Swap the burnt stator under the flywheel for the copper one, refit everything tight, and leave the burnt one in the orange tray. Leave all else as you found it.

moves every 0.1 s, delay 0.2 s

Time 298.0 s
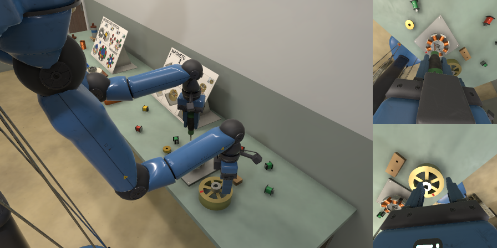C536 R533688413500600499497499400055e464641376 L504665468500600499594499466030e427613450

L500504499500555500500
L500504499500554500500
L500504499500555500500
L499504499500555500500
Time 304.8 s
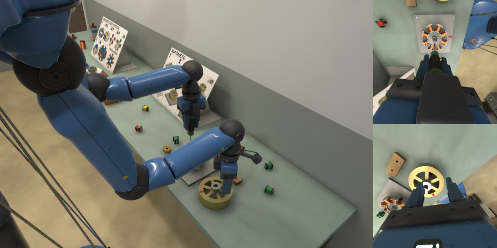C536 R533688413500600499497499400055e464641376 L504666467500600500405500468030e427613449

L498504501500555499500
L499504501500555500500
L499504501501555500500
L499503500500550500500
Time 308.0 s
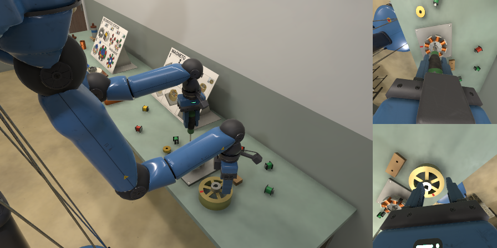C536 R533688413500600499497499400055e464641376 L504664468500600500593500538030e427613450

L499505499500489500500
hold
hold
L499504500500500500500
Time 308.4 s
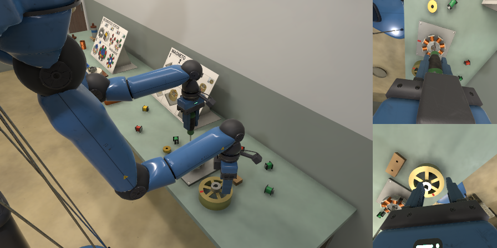C536 R533688413500600499497499400055e464641376 L504666468500600500577500564030e426614450

hold
hold
L500504500500523500500
L501504500500546501500
L501504500500554501500
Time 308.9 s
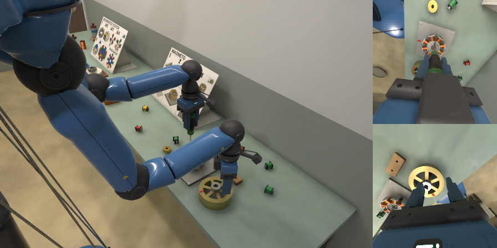C536 R533688413500600499497499400055e464641376 L504666468501600500576499565030e426614450

L500504500500555500500
L500504500500555500500
L500504500500555500500
L500504499500555500500
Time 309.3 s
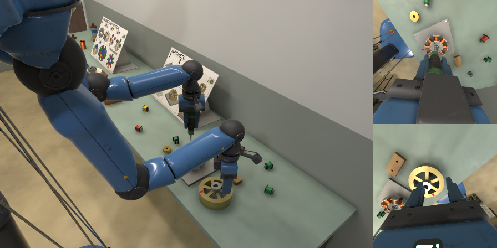C536 R533688413500600499497499400055e464641376 L504666468500600500600500496030e427613450

L500504499500555500500
L500504499501555500500
L500504499500555500500
L500504499500554500500
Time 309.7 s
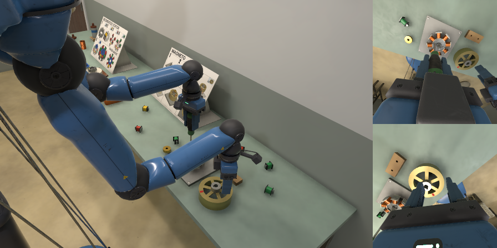C536 R533688413500600499497499400055e464641376 L504666468500600500565499424030e427613450

L499504499500554500500
L499504499500555500500
L499504500500555500500
L499504500500555500500
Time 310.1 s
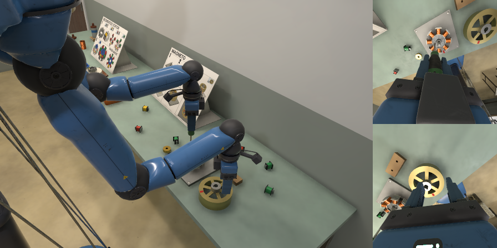C536 R533688413500600499497499400055e464641376 L504666467500600500489500401030e427613449

L498504500500555500500
L498504500500555500500
L498504500500555500500
L498504500500555500500
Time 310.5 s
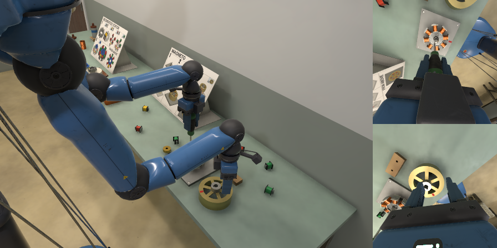C536 R533688413500600499497499400055e464641376 L504666467500600500420500440030e427613449

L498504501500555500500
L499504501500555500500
L499504501500555500500
L499504501500555500500
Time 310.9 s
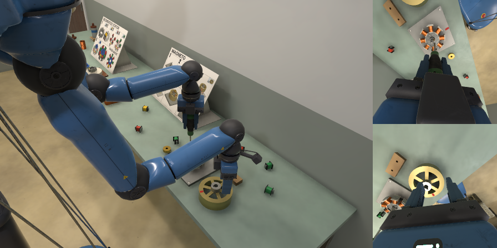C536 R533688413500600499497499400055e464641376 L504666467500600500402500518030e426614449

L499503501500550500500
L499499501500525500500
L499496500500495500500
L500495499500471500500
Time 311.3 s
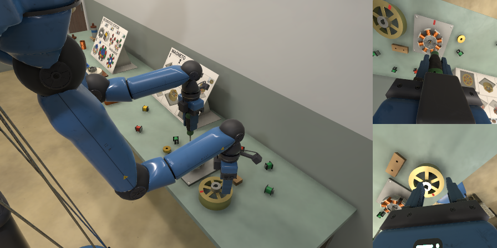C536 R533688413500600499497499400055e464641376 L503666467500600500444500583030e426614449

L500497499500456500500
L500498499500451500500
L500499499500450500500
L501499499500450500500
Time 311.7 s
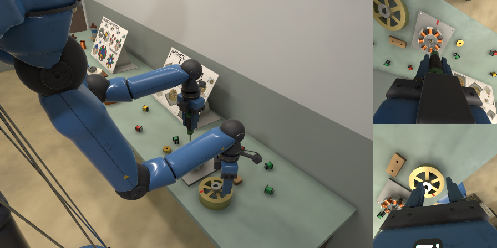C536 R533688413500600499497499400055e464641376 L503665467500600500419500558030e426614449

L501500499500449500500
L501500500500449500500
L501499500500450500500
L501499500500450500500
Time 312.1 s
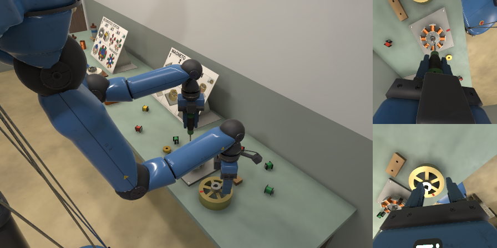C536 R533688413500600499497499400055e464641376 L504665467500600500401500485030e426614449

L500500500500449500500
L500500500500449500500
L500500500500450500500
L500499501499450500500
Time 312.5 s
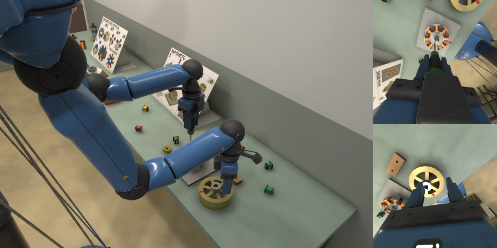C536 R533688413500600499497499400055e464641376 L504665467500600500440500420030e426613449

L500499501499449500500
L500499501500449500500
L500500500500450500500
L500499500500450500500
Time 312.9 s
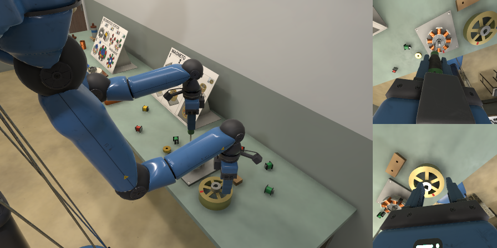C536 R533688413500600499497499400055e464641376 L504665468500600500513500401030e427613449

L500499501500450500500
L500499501500449500500
L499500501500449500500
L499499501500450500500
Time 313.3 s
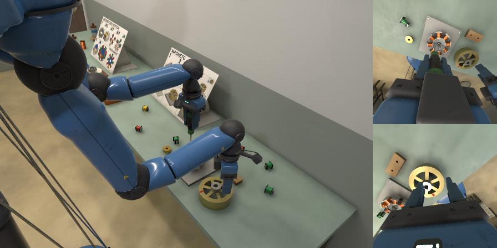C536 R533688413500600499497499400055e464641376 L504665468500600500578500438030e427613450

L499499501500450500500
L499499501500449500500
L498500500500451500500
L498504499500463500500
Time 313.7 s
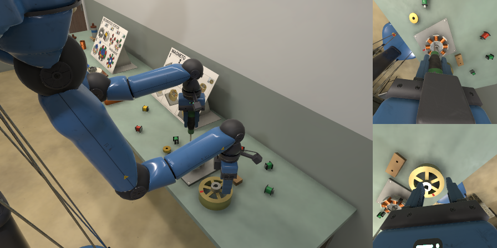C536 R533688413500600499497499400055e464641376 L504664468500600500600500510030e427613450

L499507499500477500500
L499506500500489500500
L499504500
hold
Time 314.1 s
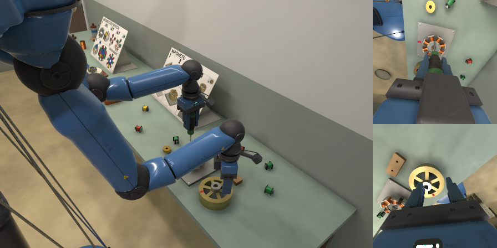C536 R533688413500600499497499400055e464641376 L504666468500600500579500562030e426614450

hold
L500504500500522500500
L500504500500543500500
L500504500500550500500
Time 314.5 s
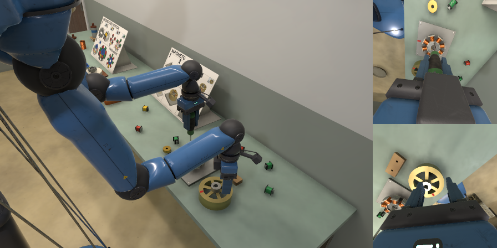C536 R533688413500600499497499400055e464641376 L504666468500600500577500564030e426614450

L501504500500551500500
L501504500500551501500
L500504500500552500500
L500504499500552500500
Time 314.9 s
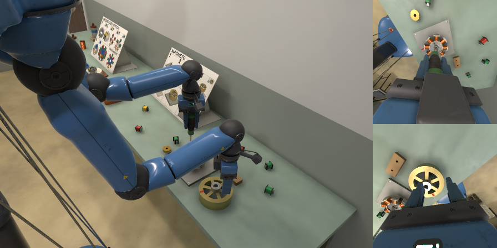C536 R533688413500600499497499400055e464641376 L504666468501600500600499501030e426613450

L500504499501552500500
L500505499501551500500
L500505500500551500500
L500504500500552500500
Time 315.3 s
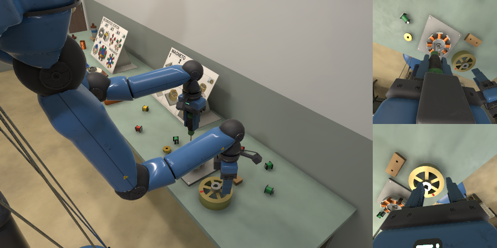C536 R533688413500600499497499400055e464641376 L504666468500600500565500424030e427613450

L500504500500550500500
L499504499501543500500
L499504499501536500500
L499504500500533500500
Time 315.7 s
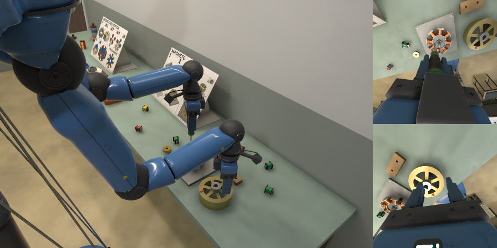C536 R533688413500600499497499400055e464641376 L504666467500600499505499400030e427613450

L499504500500533500500
L499504500500532500500
L499504500500532500500
L499504500500532500500
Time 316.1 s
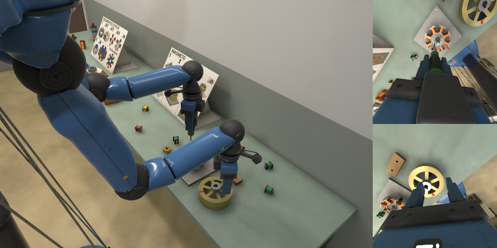C536 R533688413500600499497499400055e464641376 L504666467500600500455500411030e427613449

L499504500500532500500
L499504500500533500500
L499504500500533500500
L499504500500533500500
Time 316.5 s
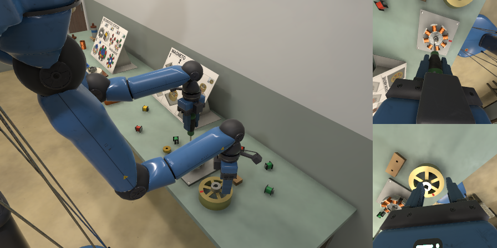C536 R533688413500600499497499400055e464641376 L504666467500600500420500440030e427613449

L499504500500532500500
L499504500500524500500
L499504500500516500500
L500500500500500500500
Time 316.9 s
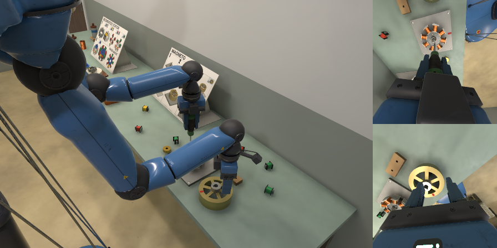C536 R533688413500600499497499400055e464641376 L504666467500600500401500483030e426613449

hold
hold
hold
L500500500
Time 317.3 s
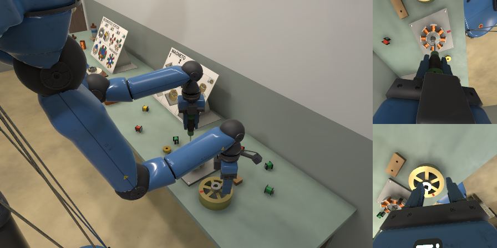C536 R533688413500600499497499400055e464641376 L504666467500600500401500489030e426614449

hold
L500497500500497500500
L500492500500491500500
L501490500500477500500
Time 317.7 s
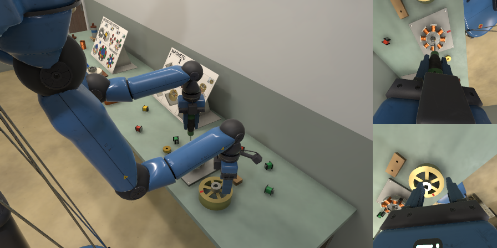C536 R533688413500600499497499400055e464641376 L504666467500600500401500489030e426614449

L501490500500460500500
L501491500500451500500
L502491501500448500500
L504492502500448500500
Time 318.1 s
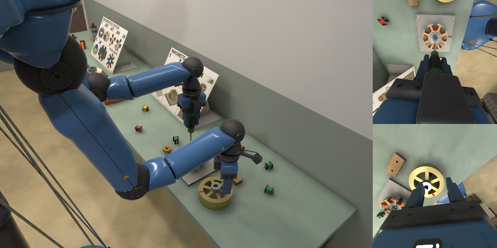C536 R533688413500600499497499400055e464641376 L504662467500600500415500447030e427613449

L506494503500448500500
L508496503500447500500
L510498503500447500500
L512499500500447500500
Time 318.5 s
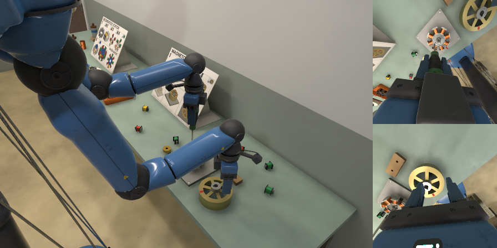C536 R533688413500600499497499400055e464641376 L506659468500600500480500402030e429611450

L513500496500447500500
L511499492500448500500
L507499489500448500500
L503499488500447500500
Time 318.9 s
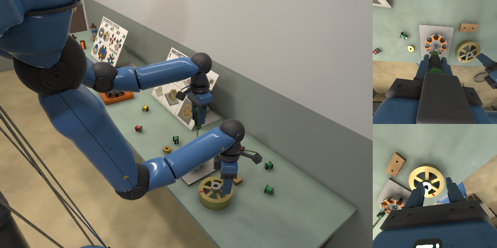C536 R533688413500600499497499400055e464641376 L512659467499600500557500418030e433604450

L499500488500447500500
L495500489500448500500
L493499492500447500500
L493499495500447500500
